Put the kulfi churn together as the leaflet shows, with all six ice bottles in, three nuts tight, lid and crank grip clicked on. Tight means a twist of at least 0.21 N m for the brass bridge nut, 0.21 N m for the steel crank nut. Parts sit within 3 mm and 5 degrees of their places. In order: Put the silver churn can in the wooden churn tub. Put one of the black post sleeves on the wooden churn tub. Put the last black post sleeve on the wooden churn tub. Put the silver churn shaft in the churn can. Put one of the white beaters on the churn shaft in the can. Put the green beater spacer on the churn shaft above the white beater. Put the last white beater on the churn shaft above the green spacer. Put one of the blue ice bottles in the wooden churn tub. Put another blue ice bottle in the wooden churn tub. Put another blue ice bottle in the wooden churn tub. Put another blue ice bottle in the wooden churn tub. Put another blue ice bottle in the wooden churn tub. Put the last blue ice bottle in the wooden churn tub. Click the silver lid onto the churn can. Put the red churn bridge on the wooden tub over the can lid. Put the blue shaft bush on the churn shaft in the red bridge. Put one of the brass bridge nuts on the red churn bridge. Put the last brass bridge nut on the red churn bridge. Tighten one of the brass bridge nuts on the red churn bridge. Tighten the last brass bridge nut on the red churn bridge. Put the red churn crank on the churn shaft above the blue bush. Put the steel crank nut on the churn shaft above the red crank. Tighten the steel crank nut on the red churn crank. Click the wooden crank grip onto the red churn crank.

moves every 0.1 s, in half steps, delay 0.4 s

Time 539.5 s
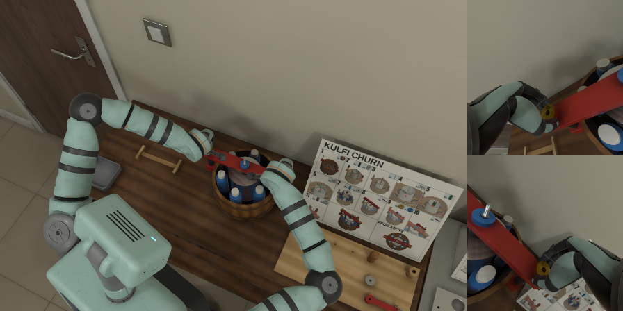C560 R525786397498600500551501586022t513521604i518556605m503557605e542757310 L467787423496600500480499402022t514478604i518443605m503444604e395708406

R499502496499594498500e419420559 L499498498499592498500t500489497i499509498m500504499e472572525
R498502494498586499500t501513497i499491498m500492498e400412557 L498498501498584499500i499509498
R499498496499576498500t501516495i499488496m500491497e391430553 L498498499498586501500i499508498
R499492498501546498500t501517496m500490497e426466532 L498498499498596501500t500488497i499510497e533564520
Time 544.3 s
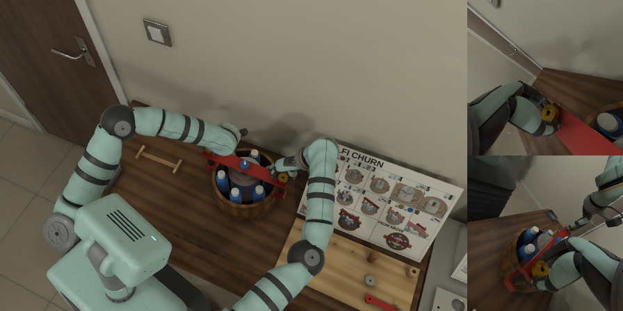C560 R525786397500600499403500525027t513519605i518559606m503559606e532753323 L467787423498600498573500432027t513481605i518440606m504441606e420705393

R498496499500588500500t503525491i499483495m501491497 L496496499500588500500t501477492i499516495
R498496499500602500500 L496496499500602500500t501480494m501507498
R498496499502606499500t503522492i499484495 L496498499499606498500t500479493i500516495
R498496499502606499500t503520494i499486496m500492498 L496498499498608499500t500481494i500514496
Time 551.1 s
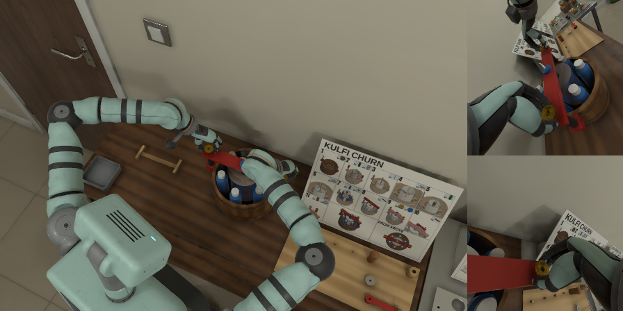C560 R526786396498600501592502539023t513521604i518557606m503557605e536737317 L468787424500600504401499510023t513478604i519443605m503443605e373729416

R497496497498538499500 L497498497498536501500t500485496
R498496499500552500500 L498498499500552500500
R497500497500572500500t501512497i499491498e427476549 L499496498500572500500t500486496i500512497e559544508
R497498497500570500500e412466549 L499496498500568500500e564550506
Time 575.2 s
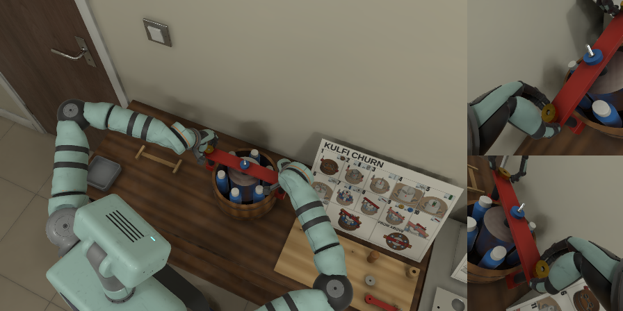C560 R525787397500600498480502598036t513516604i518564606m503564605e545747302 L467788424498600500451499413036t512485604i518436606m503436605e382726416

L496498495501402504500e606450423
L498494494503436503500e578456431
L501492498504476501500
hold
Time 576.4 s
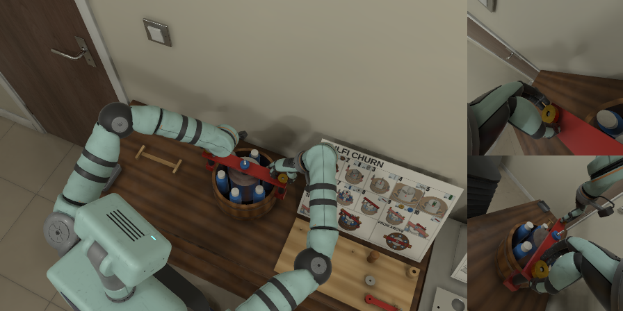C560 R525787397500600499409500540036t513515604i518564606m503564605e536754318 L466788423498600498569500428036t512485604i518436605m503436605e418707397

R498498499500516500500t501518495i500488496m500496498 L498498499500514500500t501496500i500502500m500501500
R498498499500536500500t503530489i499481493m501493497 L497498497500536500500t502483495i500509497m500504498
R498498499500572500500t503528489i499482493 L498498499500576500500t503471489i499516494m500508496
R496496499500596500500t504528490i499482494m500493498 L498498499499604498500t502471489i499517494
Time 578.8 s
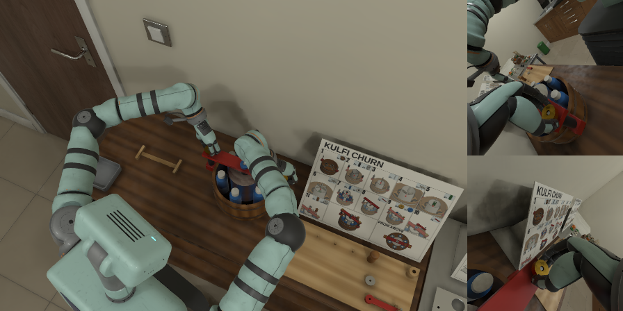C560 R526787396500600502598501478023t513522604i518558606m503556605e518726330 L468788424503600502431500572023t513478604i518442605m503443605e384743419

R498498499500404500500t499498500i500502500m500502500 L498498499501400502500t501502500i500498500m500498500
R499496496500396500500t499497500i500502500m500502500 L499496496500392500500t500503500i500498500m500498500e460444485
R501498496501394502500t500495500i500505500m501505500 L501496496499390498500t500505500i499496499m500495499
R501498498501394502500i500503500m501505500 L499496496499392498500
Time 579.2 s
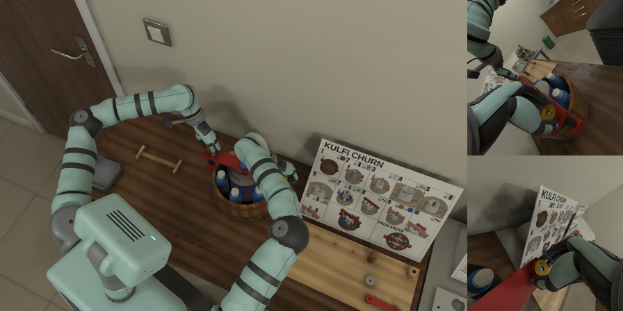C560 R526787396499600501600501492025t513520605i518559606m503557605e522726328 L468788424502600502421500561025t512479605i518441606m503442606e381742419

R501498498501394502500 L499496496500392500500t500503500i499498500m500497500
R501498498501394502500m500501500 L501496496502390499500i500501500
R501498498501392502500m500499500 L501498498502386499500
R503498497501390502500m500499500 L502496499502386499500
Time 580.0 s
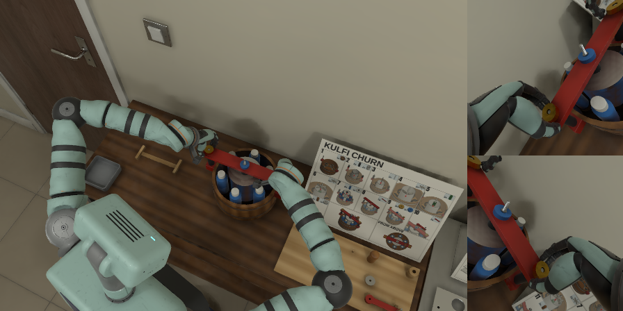C560 R525787397500600498507502600036t513515605i518564606m503564605e545744303 L467788424497600500443498418036t513484604i518436605m503436605e381722414

L497494497502476501500
R495496497
hold
Rt500503500i500495499m500497500 Lt500497500i500502500m500502500
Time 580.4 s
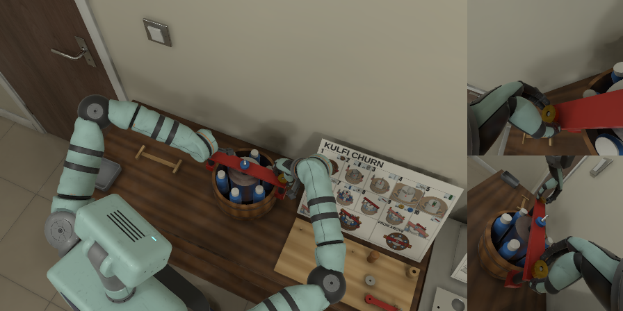C560 R525787397500600498432501573036t513515605i518564606m503564605e542753309 L467788424498600498523498403036t513485604i518436605m503435606e403713407

R498498499498500501500t500505500i500493499m500495500 L498498499t500492500i500508500m500508500
R497498497t500505500 Lt500496500i500505500m500504500
Rt500505500i500496500m500495500 Lt501491498i500506499
R497498497t500505499m500499500 Lt502480494i499511497m500504499
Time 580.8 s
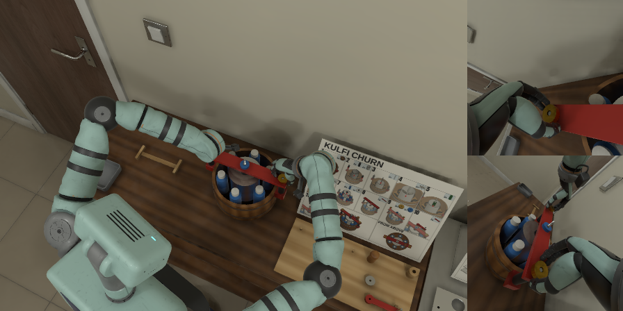C560 R525787397500600499425500566036t513515605i518564606m503564605e541754311 L466788423498600499533500406035t513485604i518436605m503437605e406711405

Rt501515496i499491498m500496499 Lt503469487i499519493m500508497
Rt502519494i499488496m500496498 Lt503469487i499520493m500509497
Ri499488496m500495498 Lt504468487i499523492m501509497
Rt502518495i499486496m500493498
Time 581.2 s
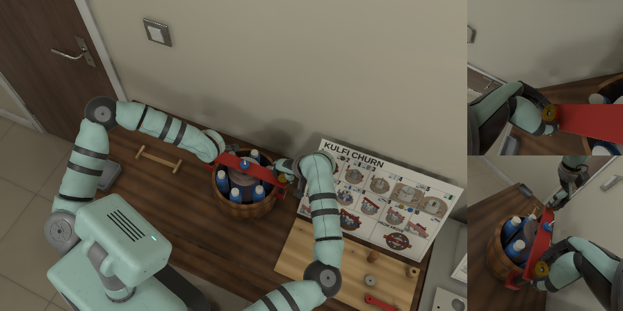C560 R525787397500600498425501566027t513519605i518558605m503559605e541754311 L466788423497600499533500406026t513480605i518441605m503442605e406711405

Ri499487496 Lt505468486
Lm500508497
Rt502517496i500489497m501495499
Rt502516496m501496499
Rt501514497i499491498
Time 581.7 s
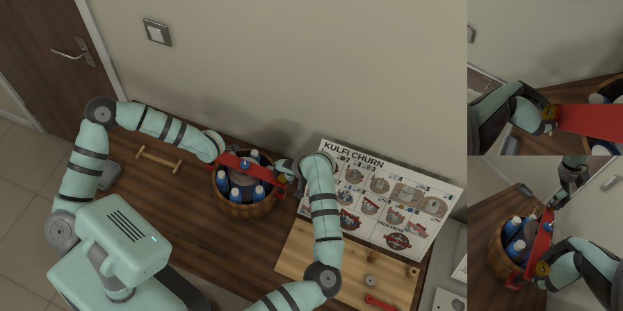C560 R525787397500600498425501566023t513521604i518556605m503556605e541754311 L466788423497600499533500406021t512478604i517442605m504444604e406711405

Rt501513497i499491498m500496499 L496498501500508500500
Rt501512497i499492498m500497499 L496498501500518500500
Rt501511497 L496498501500528500500
Rt501510498i500493498 L496498501500534500500
Rt501509498m500497499 L496498501502538499500
Rt501510498 L498498501500538500500
Ri499493498 L498498501500536500500
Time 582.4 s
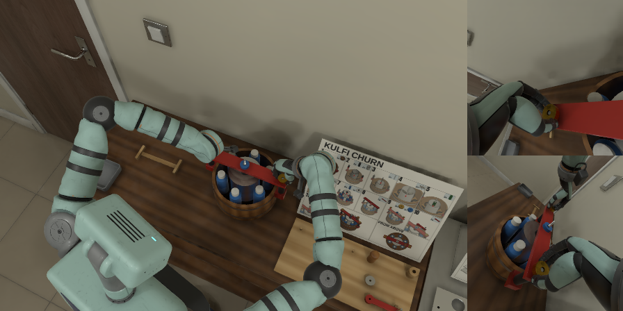C560 R525787397500600499425501566023t513521604i518557605m503557605e541754311 L466788423497600499527500404021t513478604i517442605m503445604e404712406

L498496501500532500500
Rt501512497 L498496501500530500500
L498498499500530500500
L498498499500530500500
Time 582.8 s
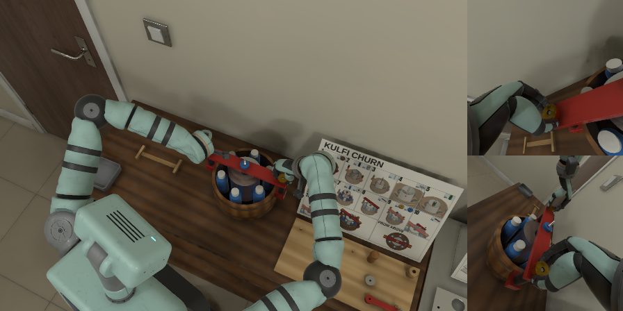C560 R525787397500600498425501566024t513520604i518557605m503557605e541754311 L466788424497600500500500400021t513478604i517442605m503445604e397715409

Ri500492498 L498498501499528498500t502469486m501506497
L498498501499528498500
L500498500500530500500
Ri499492498 L500498500500530500500
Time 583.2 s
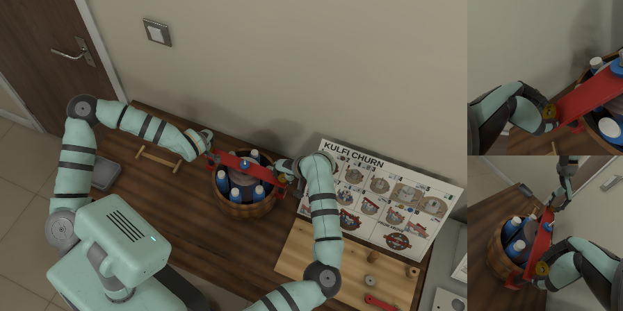C560 R525787397500600498425501566024t513521604i518557605m503557605e541754311 L466788424497600501476500403021t514478604i517442605m503445604e391718412

L498498501500530500500
L498496499500530500500e482506501
L499496498500530500500
L499496498499530498500
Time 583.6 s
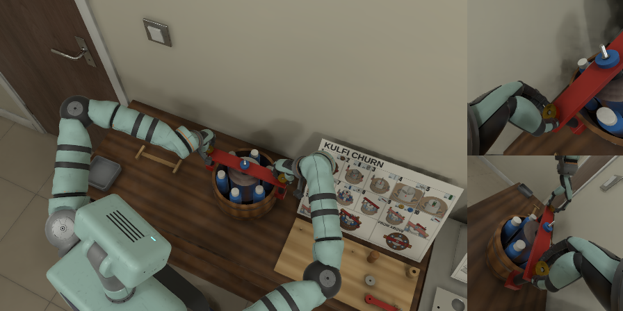C560 R525787397500600498425501566023t513521604i518556605m503557605e541754311 L467788424497600501455500410021t514478604i517442605m503445604e384721414

L498496499499528498500
L499496498500528500500t501468486i500523491m500507498
L499496498500530500500
L499498498500530500500
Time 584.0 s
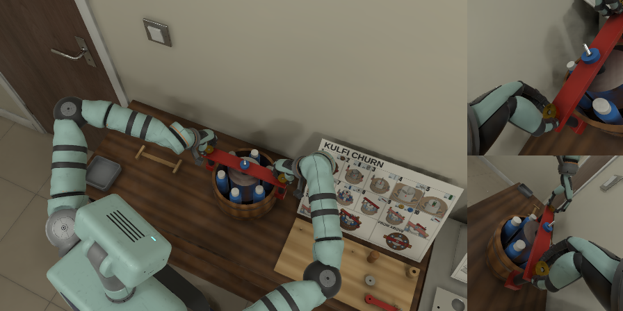C560 R525787397500600498425501566024t513520604i518556605m503557605e541754311 L467788424497600502436500423021t514477604i517442605m503445604e379723414

L499498498500530500500
L499498498500530500500t499469486
L501498498500528500500
L501498498500520500500
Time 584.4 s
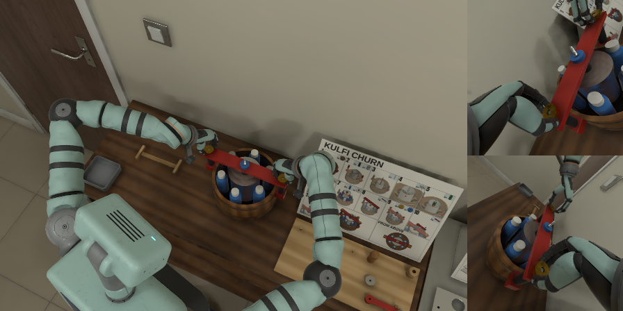C560 R525787397500600498425501566024t513520604i518556605m503557605e541754311 L467788424498600503419500441021t514477604i516442605m503445604e374726415

L499498498500514500500
L501498496500512500500t498470487m501506498
L501498496500510500500
L499498496500510500500
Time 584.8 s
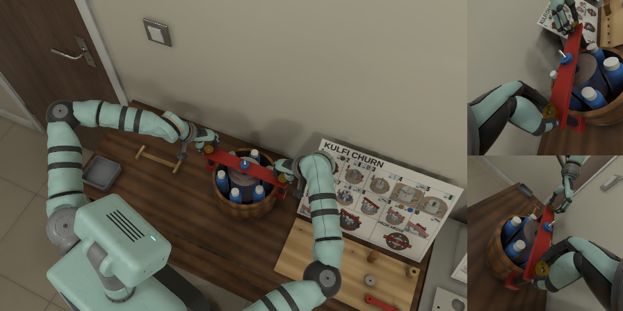C560 R525787397500600498425501566024t512520604i518556605m503556605e541754311 L467788424499600503409500459021t514477604i515442605m503446604e372728415

L501498496500510500500
L501498496500510500500
Rt501514497 L501498496498512501500t497470487
L501498496498512501500
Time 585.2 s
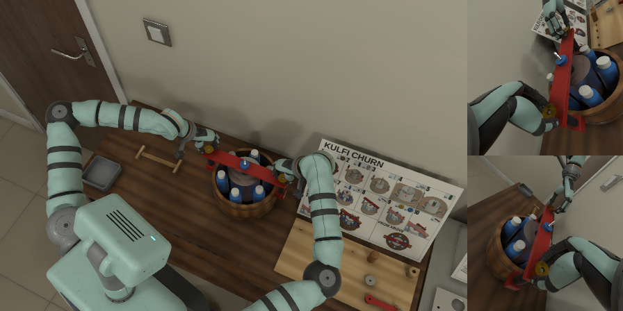C560 R525787397500600498425501566024t512520604i518556605m503556605e541754311 L467788424499600503406500466021t514477604i515441605m503446604e372728415

L501498496500510500500
L501498496500510500500
L499496498500498500500
Lt496470487
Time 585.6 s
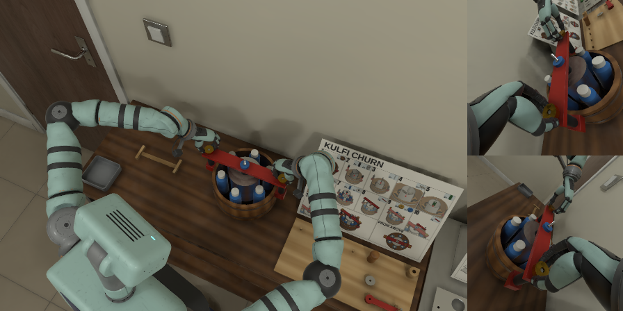C560 R525787397500600498425501566024t512520604i518556605m503556605e541754311 L467788424499600503404500473021t514477604i515441605m503446604e371729415

hold
hold
Lt504473489
Rt501512497 L497496497500500500500t514478491i501522492m501508497
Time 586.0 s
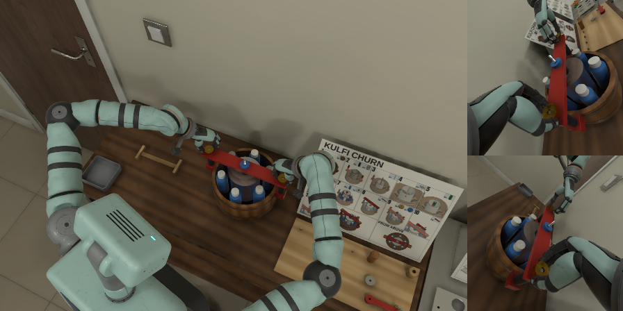C560 R525787397500600498425501566024t512520605i518556605m503556605e541754311 L467788424500600503403500476021t514477604i515441605m503446604e371730416

Lt511490497
Li500516494m500509497
Lt507493497i499517493m500510496
L492496494500496500500t506494497i500516493m500510496
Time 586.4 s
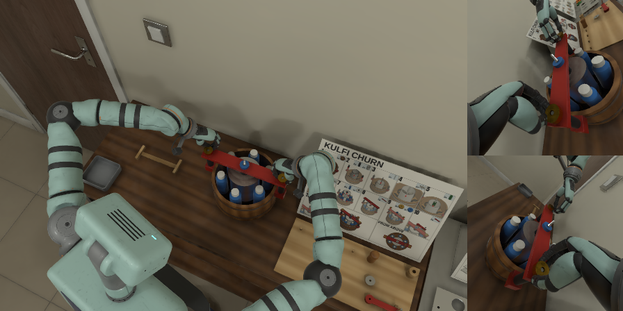C560 R525787397499600498425501566023t512521604i518557605m503557605e541754311 L468788425500600503403500475000t504456596i516449604m503449603e371730416

L494496493500484500500t505504502i502507497m500503498
L493498492500474500500t502522507i502494501m500492500
L495498489500480500500t501532508i501482502m499489501
Lt501536508i501481502m500488501
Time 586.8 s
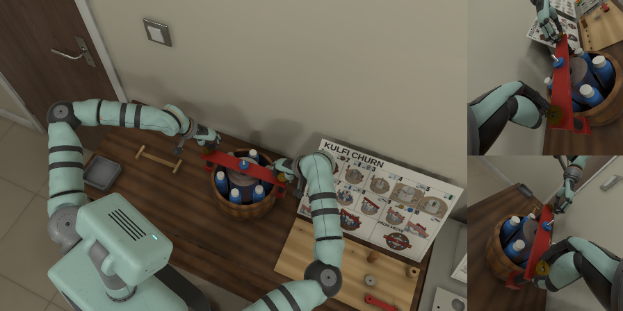C560 R525787397499600498425501566023t512522604i518557605m503558605e541754311 L468788425500600503403500475000t509452596i515452603m504448605e371730416

L496500493t504538505i501487500m500491500
Rt503510497i499490497m500494498 Lt507529500i500496500m500495500
Lt507517499
Lt502499500
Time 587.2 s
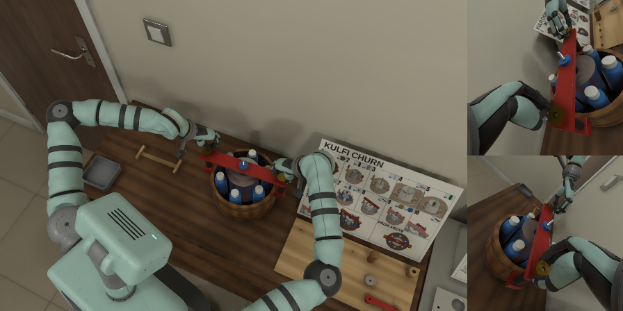C560 R525787397499600498425501566023t512522604i518557605m503558605e541754311 L467788425500600503408501462002t508459598i517446605m504443605e372728415

Rt504512497i500489497m501494498 Lt499490501
Rt504515496i500487496m501493498 Lt498489501
Rt505516496i499486496 L503496495
L502494493
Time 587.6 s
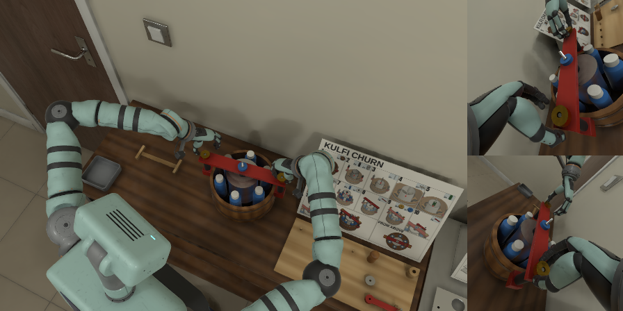C560 R524787397500600498425501566023t511522604i518557605m503558605e541754311 L467788424500600503408501462052t514499604i518433605m504434605e372728415

L502494493t500497500
hold
Rt504514497i500488497 Lt501497500
Rt504512497i500489497m500494498 Lt501499500i500501500
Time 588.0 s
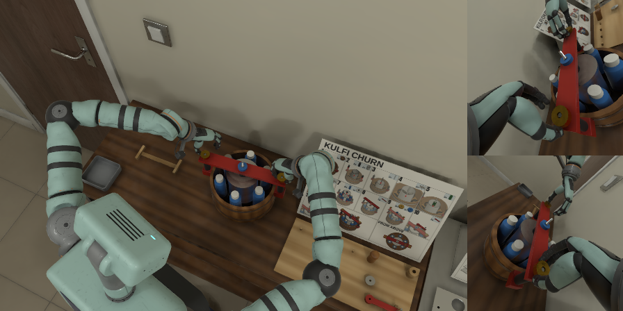C560 R524787397500600498425501566023t512522604i518557605m503558605e541754311 L467788424500600503408501462044t513490605i517434606m504434605e372728415

Rt502506499i500495499m500497499 Lt501496500i500503500m500501500
Rt500500499i499500500m501500500 L503498495t501490499i500506499m500503499
Rt500499500i499501500m500501500 Lt502484498i500509498m500505499
R503498495t500498500i499501500m500502500 Lt502485498
R503498495t500498500i500502500m500502500 Lt503499500i500495501m500498501
Rt500497500i500503500m500503500
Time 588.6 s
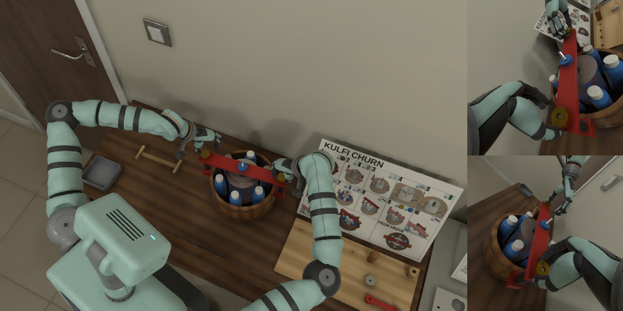C560 R524787397500600498425501566024t512522604i518558605m503559605e541754311 L467788424500600503408501462043t512490605i517435606m504434605e372728415

Rt500493500i500507499m500506499 Lt505504501
Rt501494500i500507499 Lt506502500
Rm500504500
Ri500501500m501500500 Lt507500500
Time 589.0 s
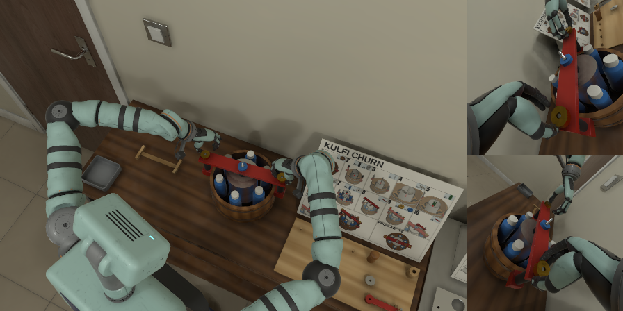C560 R525787397500600498425501566029t512520604i518560606m503561606e541754311 L467788424500600503408501462035t509485604i517439605m504437605e372728415

Lt507499501
Ri500498500m500499500 L500494494t507499501
R501486496 L500478492t508499501
R499470496 L499454488t508498500
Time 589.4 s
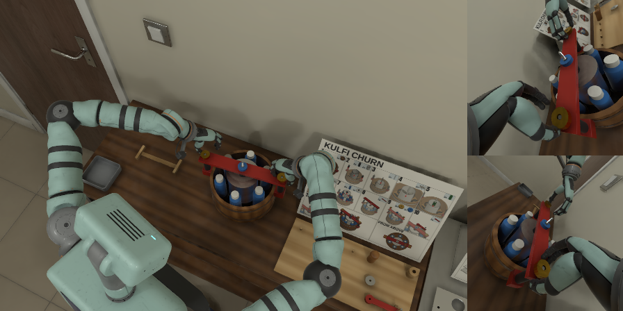C560 R525787397500600498425501566041t512514604i518567605m503567605e541754311 L467788424499600503408501462041t510488604i518435606m504435605e372728415

R498468499 L494458479501500502500
R497478503 L484486467t499498500
R495486506 L486502473t495499500
L492502488498500501500t495500500
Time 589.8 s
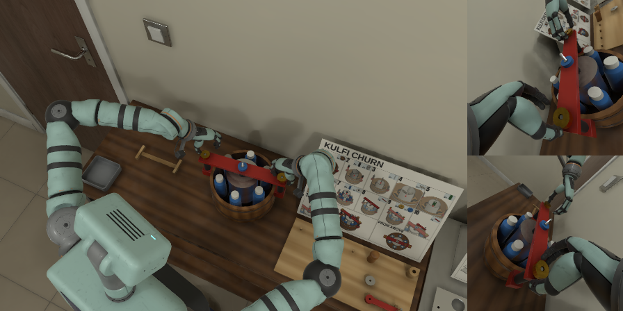C560 R525786397500600498425501566040t512513604i518566605m503566605e541753311 L467785424500600503408501462043t514490605i518435606m504435605e372728415

hold
hold
hold
hold
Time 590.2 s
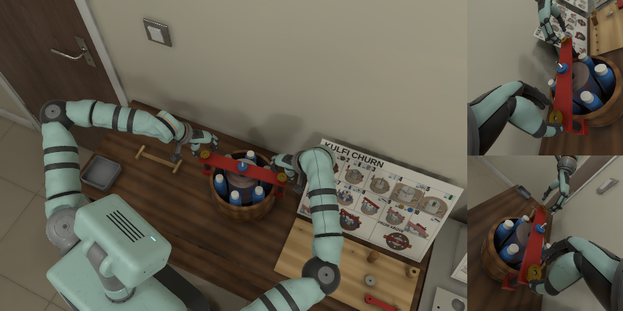C560 R524781398500600498425501566040t512513604i518566605m503566605e540751312 L465782419499600503408500462039t515487605i518435606m504435605e370725414

hold
R501496496 L498498499
hold
hold
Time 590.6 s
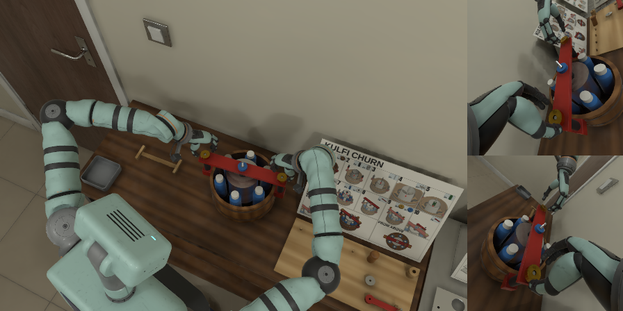C560 R524782398500600498425501566040t512513604i518566605m503566605e540751312 L465782419498600502408499462040t513487605i517435606m504435605e369725414

R499500498 L499498498
R498508499 L498508501
R498518499 L499520502
R499522498 L498522501
R501518496 L499520498
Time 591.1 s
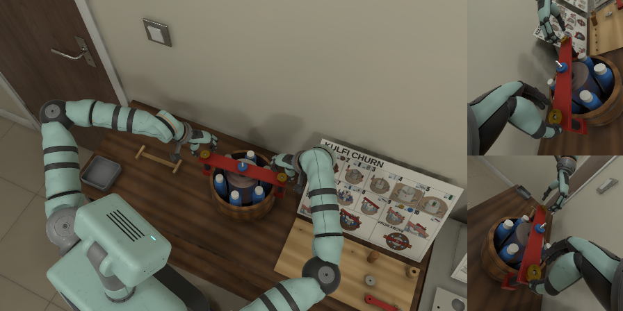C560 R524781398500600498425501566040t512513604i518566605m503566605e541751312 L465783419498600502408499462040t513487605i518435606m504435605e369725414

R501510496 L499510498
hold
hold
hold
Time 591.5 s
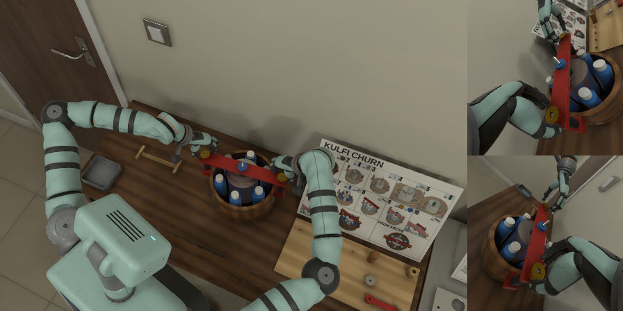C560 R524785398500600498425501566040t512513604i518566605m503566605e541753312 L464787419498600502408499462040t513487605i517435606m504435605e370727414

R498496499t500505500i500495500m500495500 Lt500494500i500506500m500506500
Ri500490500m500490500 Lt500488500i500512500m500512500
Ri500496500m500495500 Lt500488500i500512500m500512500
Rt500504500i500496500m500495500 Lt500495499i500504499m500502499
Ri500497500 Lt501484495i500511496m500502498
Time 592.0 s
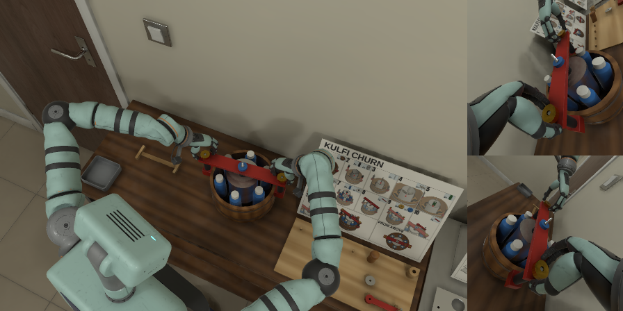C560 R525787398500600498425501566040t512513604i518566605m503566605e541754312 L464788419498600502408499462040t513487605i518435606m504435605e370728415

Rt500503500 Lt503472489i499518493m500506496
Rt500504500i500498500 Lt503468486i499521492m500509496
Rt502518495i499490497m500495498 Lt504467485i499524491m500511496
Rt503529489i499483494m501491496 Lm501511496
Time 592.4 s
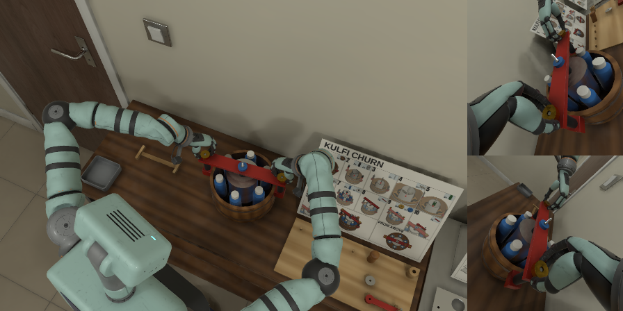C560 R524787398500600498425501566028t513518604i518559605m503559605e541754312 L465788420498600502408499462025t513480605i518442606m503444606e370728415

hold
Rt503526491i500483495m500490497
Rt502524492i500484495m500491498 L501496496502500499500
Rt502521493i499486496m500492498 Lt503469487i495522492m500509497
Rt502517495i499489497m501494498 Lt503470487i495521492
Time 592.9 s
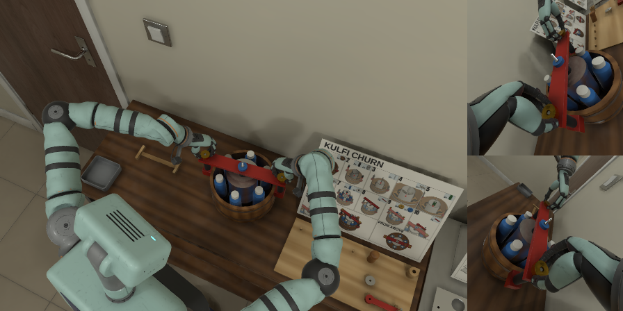C560 R524787398500600498425501566023t513521604i517557605m503556605e541754312 L464788419498600502408499462021t513477604i521443605m503445604e370728415

Rt501511497i499494498m500497498 Lt503472488
Rt501508498i499495499m500497499 L500496500500508500500t504472489i499521493m501509497
Rt501506499i499496499m500498499 L500496500500516500500t504473489i500520493
Rt501508499i500495499m501497500 L500496500500520500500m501508497
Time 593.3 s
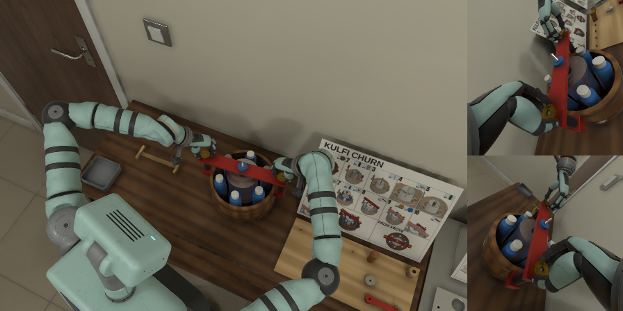C560 R524787398500600498425501566022t513521604i518556605m503555605e541754312 L464788419499600503408500462021t513478604i519443606m503444605e370728415

Rt501512497i500492498m501496499 L499496498500520500500
Rt501515496i500491498m500495499
hold
Rt501514497i499492498
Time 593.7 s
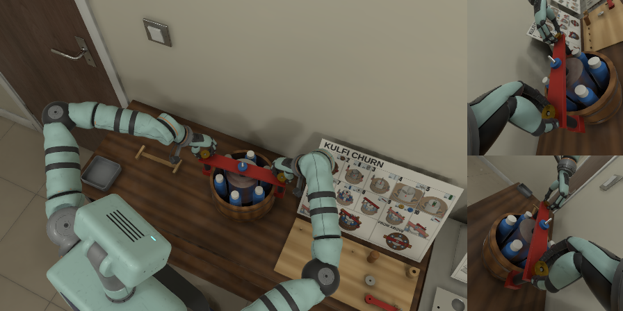C560 R524787398500600498425501566024t513520604i517557605m503556605e541754312 L465788419499600503405500469022t514478604i517443606m503445605e369728415

Rt501513497
Rt501512497i499493498m501496498 L501496498500504500500t500473490
Rt501511497i500494498 L501496498500514500500
Rm500497499 L501496498500520500500
Rm500497499 L501496498499514498500t498473489m501506498
Rt501515496i499492498m500496499 L501496496499506498500
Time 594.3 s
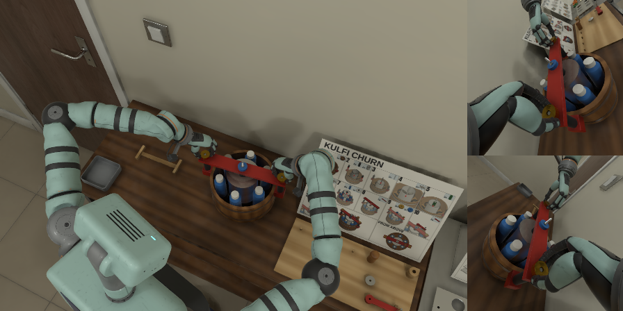C560 R524787398500600498425501566023t513520604i518557605m503556605e541754312 L465788419499600503403500476021t515478604i517443606m503445605e369729415

Rt501518495i499490497m500495498
Lt497472489
Rt502518495i499489497m500494498 L501496496500502500500t496471488i500521492
L501496496500508500500
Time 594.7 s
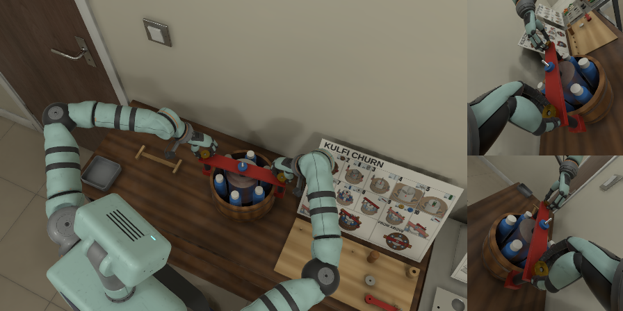C560 R524787398500600498425501566024t513520604i518557605m503556605e541754312 L465788420500600503401500486021t517478605i517443606m503446604e368730415

L501496496500512500500e504498501
L501496496500510500500
hold
Rt501517496i500490498m501495499 Lt495472488m502507497
Rt501516496i500491498
